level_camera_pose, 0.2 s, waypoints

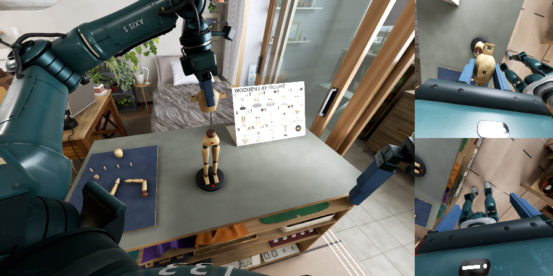R 268 208 99, 0 100 0, 85 0 -52, 110. L 2 187 412, 19 98 6, 26 1 -97, 39. Base. Head 31 38. Camera 571, 0 62 78, 100 0 0
R567552275500600500585500448110 L501547353519598506526501403039 B500500500 E500500

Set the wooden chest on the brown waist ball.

L502547355519598507527501404029 E498500
